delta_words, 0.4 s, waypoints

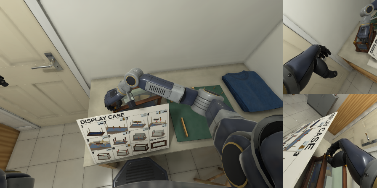R -139 597 304, 0 100 0, -98 0 -19, 3, tips 16 38 123, 23 54 123, 6 57 123, -10 40 61, -21 39 55. L -457 317 209, 8 98 19, -36 21 -91, 66, tips 15 -6 125, 21 -87 125, 4 -87 125, -12 -88 122, -27 -89 109. Base. Head -9 56. Camera 1577, 0 83 55, 100 0 0

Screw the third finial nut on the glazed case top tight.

R down 20 near 1 cw 7 close 3t503529486i498491497m499488494r500501496l500501497 L right 0 tipaway 0t500500500i500500500m500499500r500500500l500499500 B500500501 E501499
